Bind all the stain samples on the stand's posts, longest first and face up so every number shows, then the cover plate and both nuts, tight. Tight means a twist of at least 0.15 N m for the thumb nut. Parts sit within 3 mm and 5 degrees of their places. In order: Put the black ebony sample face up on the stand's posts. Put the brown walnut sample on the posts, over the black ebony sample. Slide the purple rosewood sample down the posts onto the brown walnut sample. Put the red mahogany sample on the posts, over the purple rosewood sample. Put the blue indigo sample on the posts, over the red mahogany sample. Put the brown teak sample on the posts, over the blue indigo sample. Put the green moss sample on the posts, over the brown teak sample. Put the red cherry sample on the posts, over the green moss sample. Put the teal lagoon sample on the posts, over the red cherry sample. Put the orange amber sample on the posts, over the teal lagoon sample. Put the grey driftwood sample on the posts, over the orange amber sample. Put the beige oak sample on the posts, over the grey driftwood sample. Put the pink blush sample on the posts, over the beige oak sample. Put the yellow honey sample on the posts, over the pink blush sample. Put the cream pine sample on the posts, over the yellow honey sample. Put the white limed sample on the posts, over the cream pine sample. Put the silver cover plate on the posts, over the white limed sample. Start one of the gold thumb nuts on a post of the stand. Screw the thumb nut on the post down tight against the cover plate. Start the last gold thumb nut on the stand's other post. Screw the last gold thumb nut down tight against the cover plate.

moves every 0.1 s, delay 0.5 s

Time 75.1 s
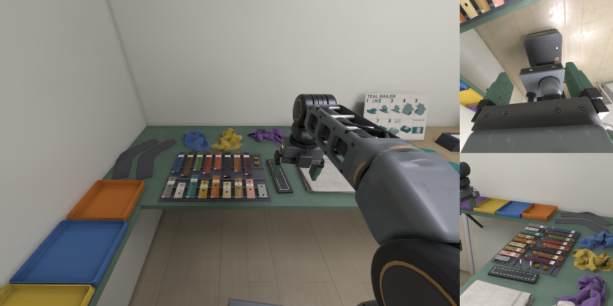C536 R548589344500600500599500489094e546542259

hold
B500500504
B500500515
B500500531
R499500500 B500500546
B500500557
R499500500 B500500566
B500500572
B500500575
B500500575
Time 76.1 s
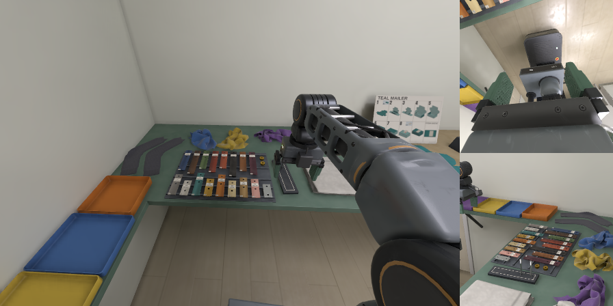C536 R547589344500600500599500489094e546542259

B500500571
B500500564
B500500554
B500500541
B500500527
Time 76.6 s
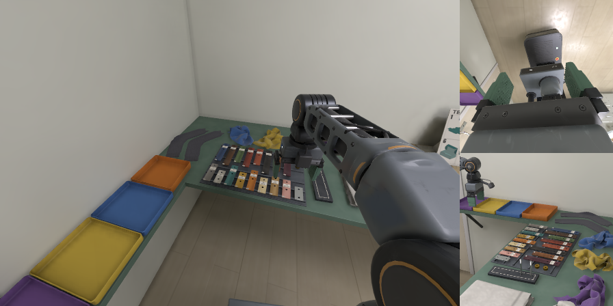C536 R547589344500600500599500489094e546542259

R501500500 B500500512
B506500502
R501500500 B517500498
B530500498
B541500499
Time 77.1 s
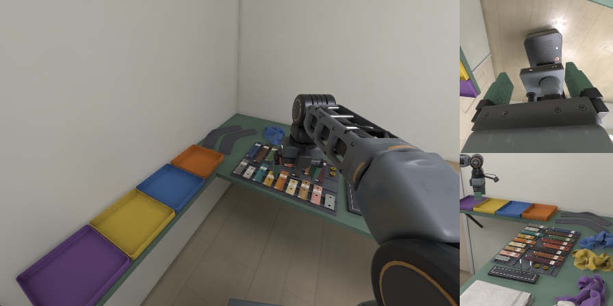C536 R547589344500600500599500489094e546542259

B551500499
B559500499
B563500499
B565500499
B565500499
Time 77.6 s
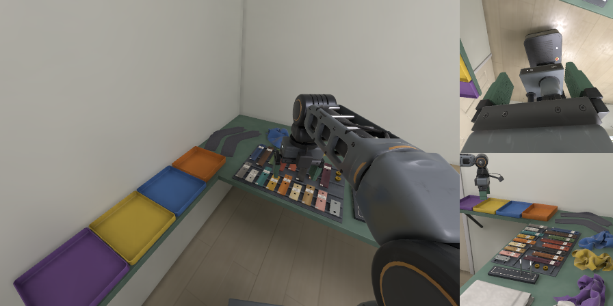C536 R547589344500600500599500489094e545542257

B561500499
B555500499
B546500500
B534500500
B522500500
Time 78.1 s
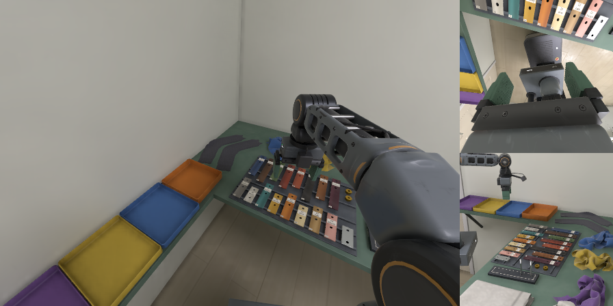C536 R547589344500600500599500489094e545542256

B510500499
B502500492
B499500478
R501500500 B499500460
B500500446
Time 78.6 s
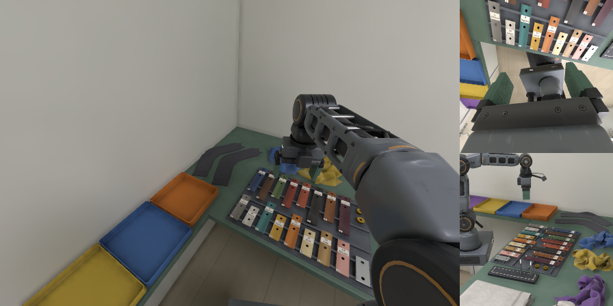C536 R547589344500600500599500489094e545542258

R501500500 B500500436
B500500430
B500500428
R501500500 B500500431
B500500437
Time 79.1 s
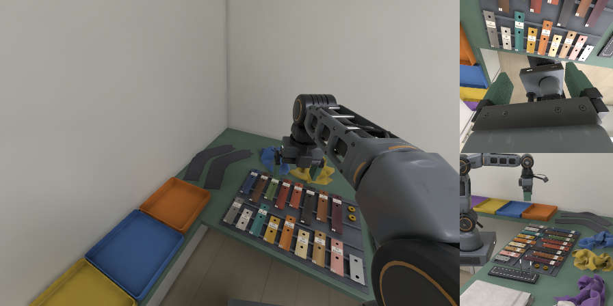C536 R548589344500600500599500489094e545542259

B500500447
B500500460
R499500500 B500500475
hold
R498499500
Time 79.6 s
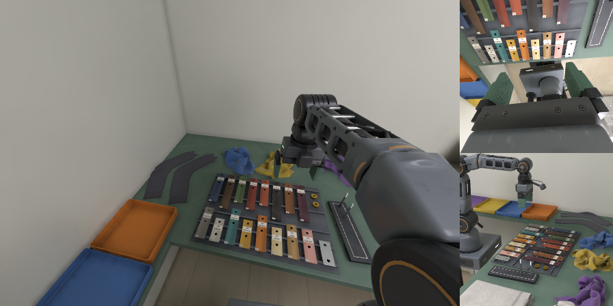C536 R548589344500600500599500489094e545542259

hold
R500500500
hold
hold
R498505503500500500496
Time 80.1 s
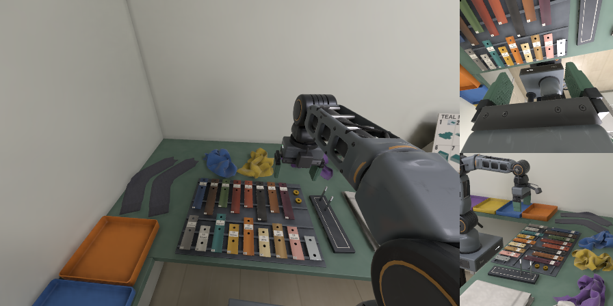C536 R548589344500600500599500489094e546542259

R496511507500500500487
R494518511
R492523513500500500474
R489530517
R486536519500499500474
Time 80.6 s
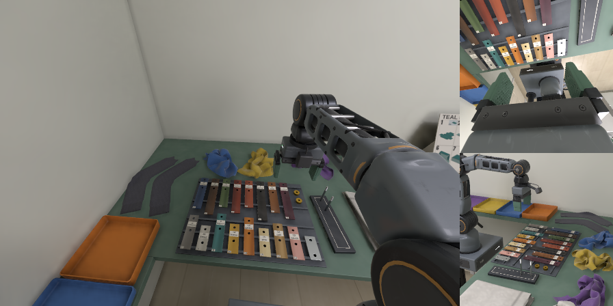C536 R547589344500600500599500489094e546542259

R485540522
R486539522500500500484
R489534520
R492528517501500500495
R494521513
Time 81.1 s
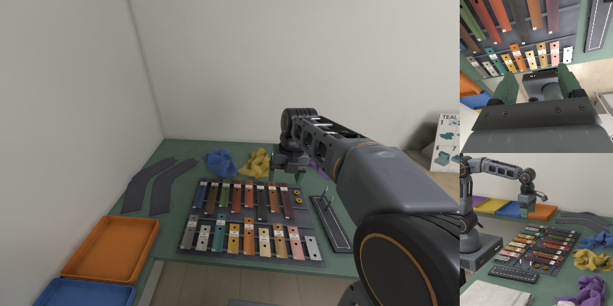C536 R543601351500600500599500489067e545543266

R495515509
R497508504
hold
R500500500
hold
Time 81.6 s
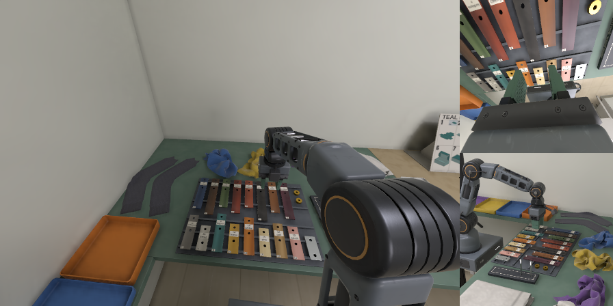C536 R537619361500600500599499489041e544546279

hold
R500504502
R500509504501499500500
R499514507503499500500
R499517508504500500504
R499521510504500500500
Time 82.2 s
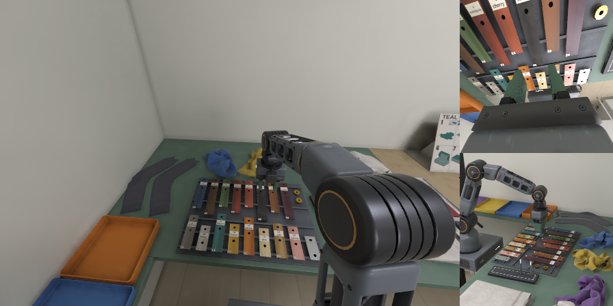C536 R536622363500600500599500489041e543547282

R499525513504499500500
R499528513505499499500
R500529511505500499500
R500526507504500500500
R499522504503500500500
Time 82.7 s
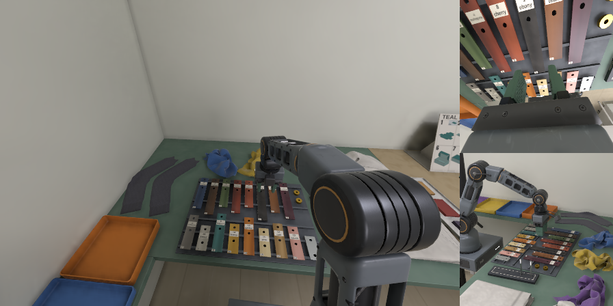C536 R536629366500600504599500490041e543548285

R499517502
R499512501501500500503
R500506500
R500502500
hold
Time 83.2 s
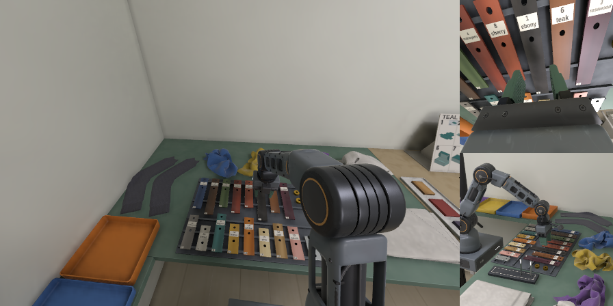C536 R535643371501599511600500491045e542551292

R500500500500500500495
hold
hold
hold
hold
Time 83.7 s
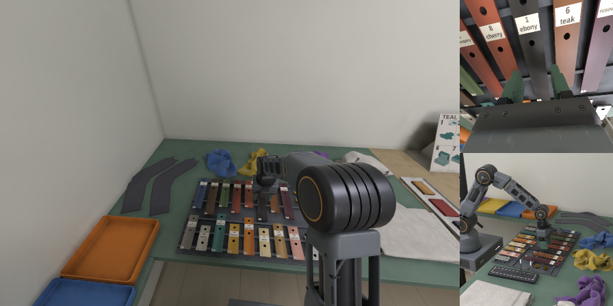C536 R535648372501599513600500491048e542552294

R500503501
R501507502
R501511502
R501513501
R501512500
R501509501500499500500
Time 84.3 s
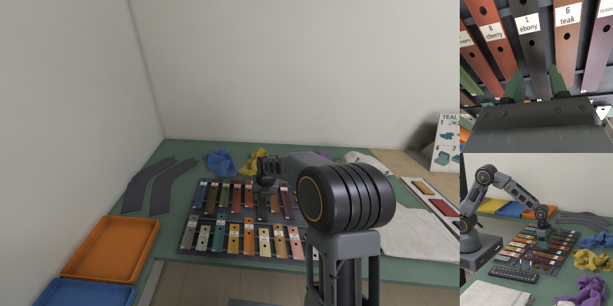C536 R535648372501599513600500491043e542552294

hold
hold
hold
R500500500500500500494
hold
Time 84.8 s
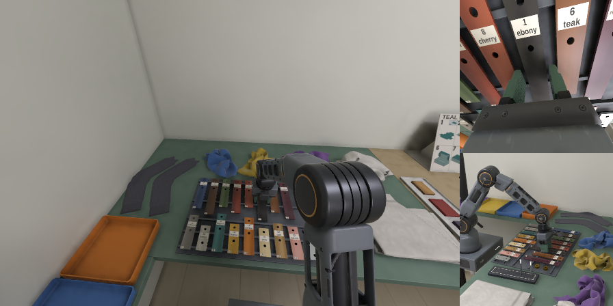C536 R535653372501599513600500491043e541554297

hold
R500500500500500500494
R500500500500500500494
hold
hold
R500500500500500500494
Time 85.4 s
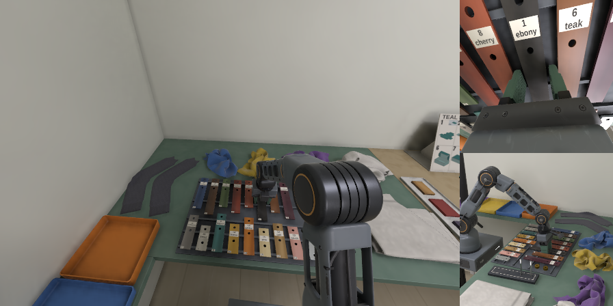C536 R535654372501599512600500492041e541555298

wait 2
R501494500
R502488499
R502481499
R503477498
R509473494
R517472490500499500500
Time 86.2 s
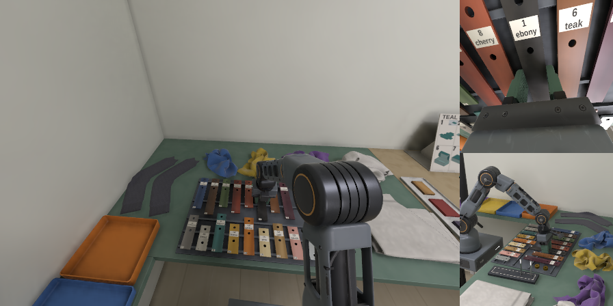C536 R536654372501599512600500492035e541554298

R527477487500498500500
R534483485499498500500
R538488483499498500500
R538489482500498500500
R536489482
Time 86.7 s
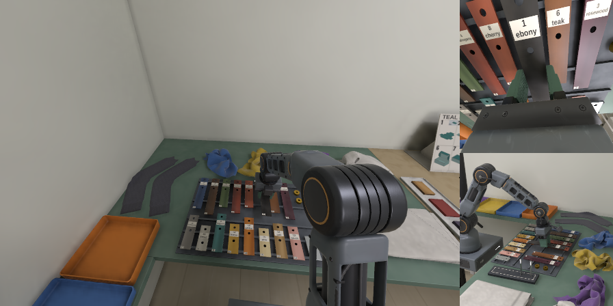C536 R538643371501599513600500492035e543551292

R533490482500499499500
R528491485500498499500
R524493488
R518496492
R513498495
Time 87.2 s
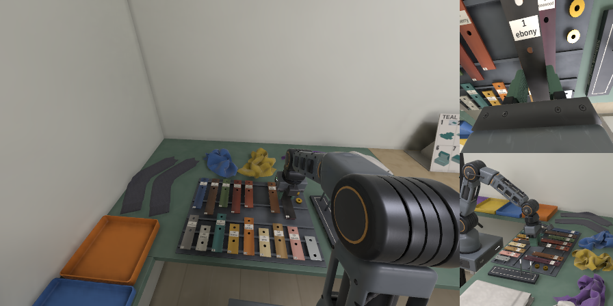C536 R557634362500599513600501496035e548546282

R506499497
hold
R500500500
hold
hold
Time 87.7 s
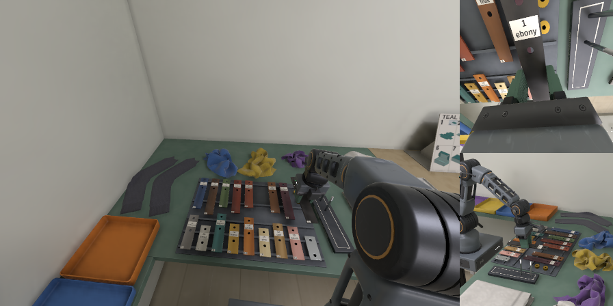C536 R569631356500599513600500498035e550545275

hold
R504499499
R508499498
R513498496500499500500
R516497495
R520495493
R524495492
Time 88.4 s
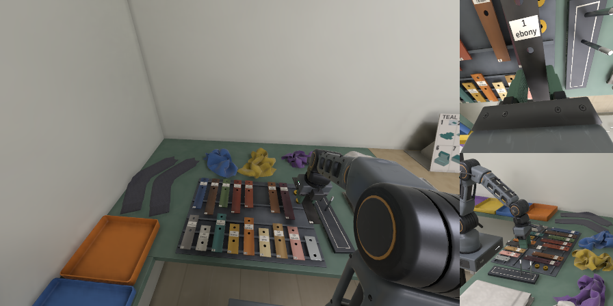C536 R571630355500599513600500498035e551544275

R530495492
R534496493
R532498493
R528501493
R524503495
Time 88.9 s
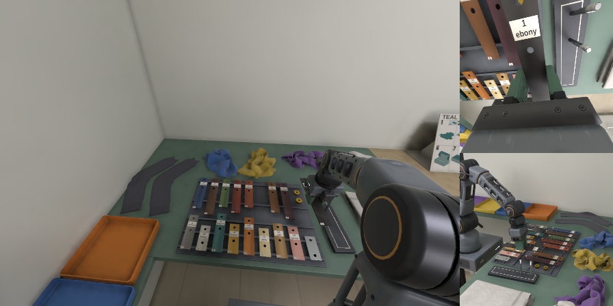C536 R579629352500599513600500499035e552544274

R520505497
R512507499
R505508499
hold
hold
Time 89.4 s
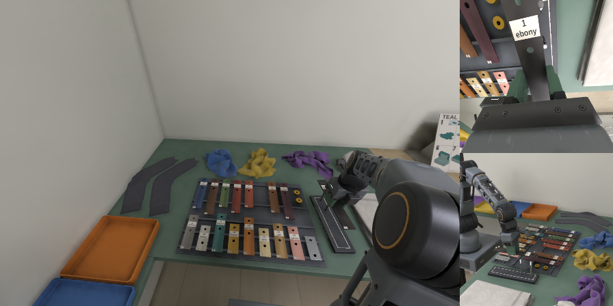C536 R595628348500599513600500499035e556545274

hold
R499502500
R498504500
hold
R499501500
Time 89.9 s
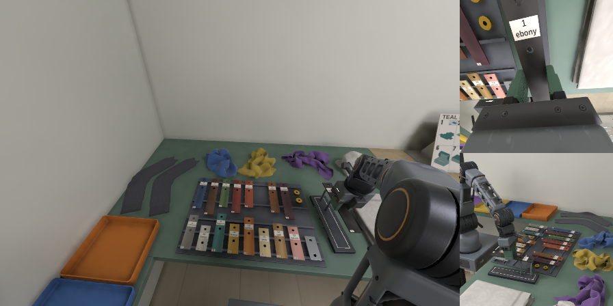C536 R599631348500599513600500499035e558546276

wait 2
R500502500
R500503499
R500505499
R500505499
hold
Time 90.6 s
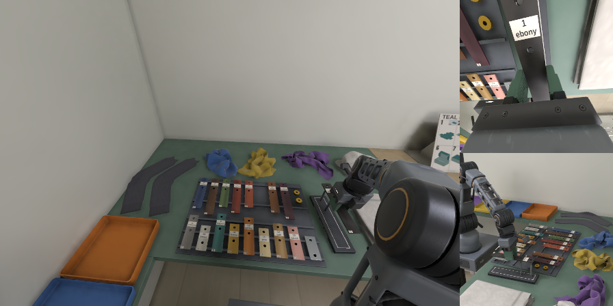C536 R599632348500599513600500499035e558546276

hold
hold
R500502501
R500505501
R500507501
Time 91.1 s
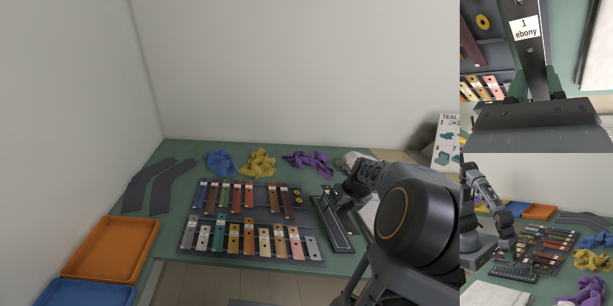C536 R599634347500599513600500499035e559546277

R500509500
R500511499
R500512499
R500512500
R500511501
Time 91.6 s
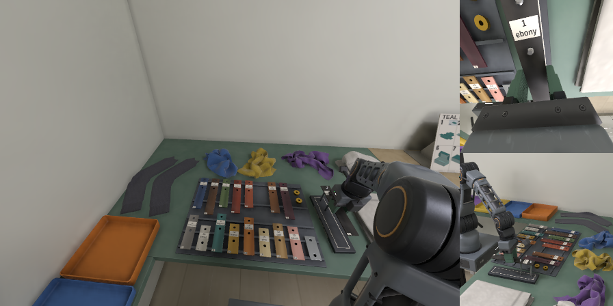C536 R599636348500599513600500499035e559546277

R500508501
R500505500
hold
R500501500
hold
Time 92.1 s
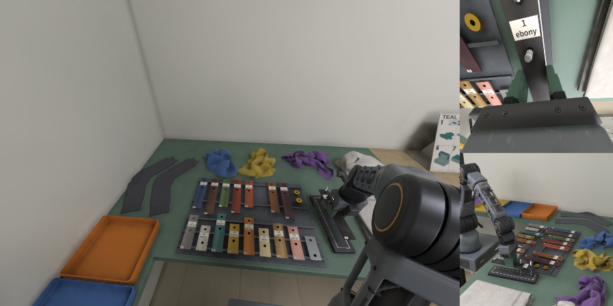C536 R599641348500599513600500499035e561547280

hold
R500502500
R500505500
R500508500
R500510500
R500511500
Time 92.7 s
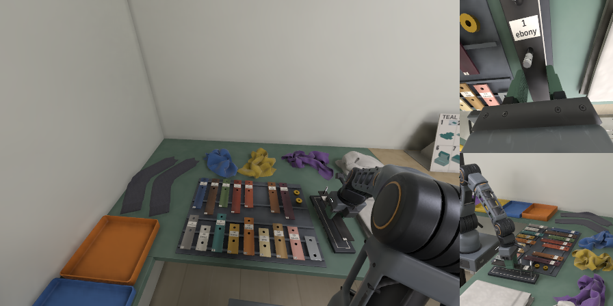C536 R599643348500599513600500499035e561548281

R500512500
R500511500
R500510500
R500508500
R500507500
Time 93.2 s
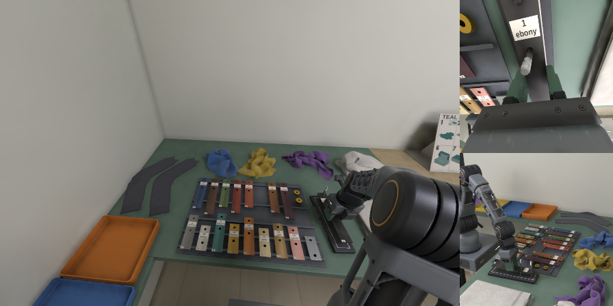C536 R599647348500599513600500499035e562549282

hold
hold
hold
R500500500500500500514
R500500501500500500509
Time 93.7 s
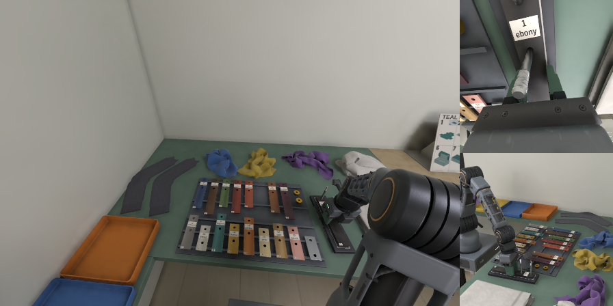C536 R599653348500599513600500499035e564550285

hold
hold
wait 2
R500498499
R500494499
R500488499
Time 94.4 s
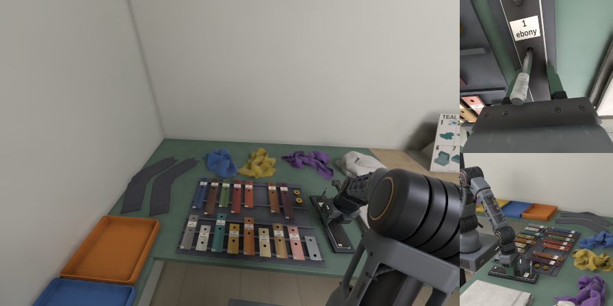C536 R599653348500599513600500499041e564550286

R501482499
R501478499
R501477499
R501480499
R501484498
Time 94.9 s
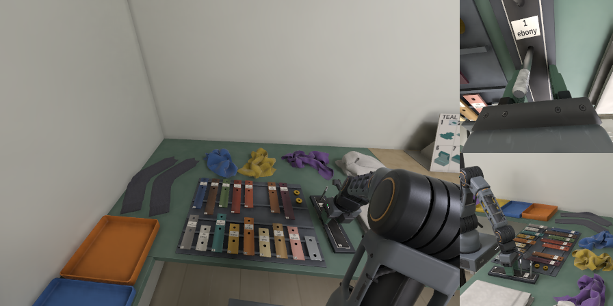C536 R599651348500599513600500499044e564550285

R500490499
hold
R500499500
R500500500
hold
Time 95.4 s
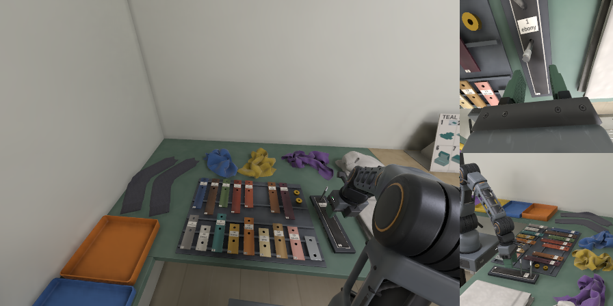C536 R599641347500599513600500499044e561547280

R496500501
R490500503
R482501505
R475502508
R467501510
R459501511
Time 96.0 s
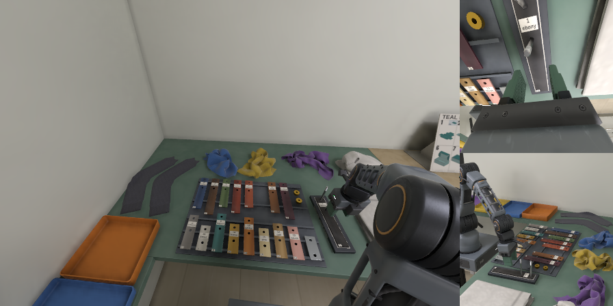C536 R599639347500599513600500499044e560547278

R452501512500501500500
R448502513
R446502514500501501500
R445502514500501501500
R446502513500501501500
